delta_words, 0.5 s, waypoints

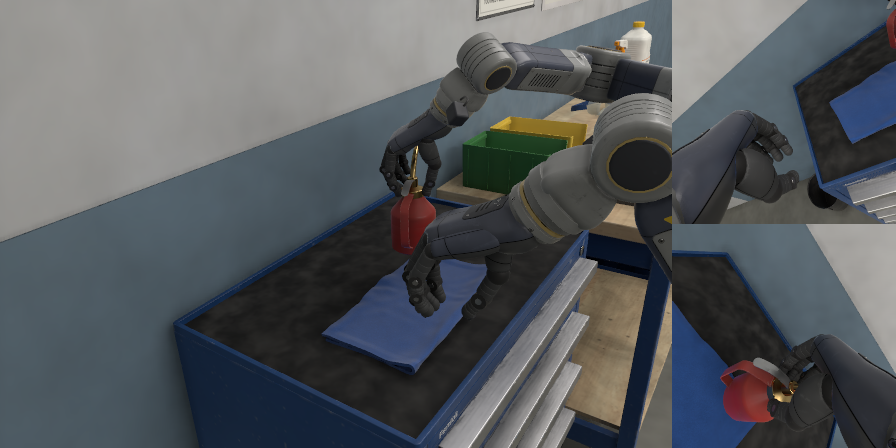R 108 345 891, 4 99 13, -95 0 32, 31, tips 15 24 124, 21 69 126, 4 71 126, -12 62 122, -28 64 109. L 103 322 498, -15 99 9, 85 17 -49, 20, tips 15 -29 124, 21 -64 125, 4 -64 125, -13 -65 122, -28 -66 109. Camera 515, -3 41 91, 100 6 0

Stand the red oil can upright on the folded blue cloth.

R left 3 down 16 near 88 tipaway 0 close 15t501525492i499484495m500488496r500500500l500500500 L right 0 open 1t500500500i500500500r500501500l500500500
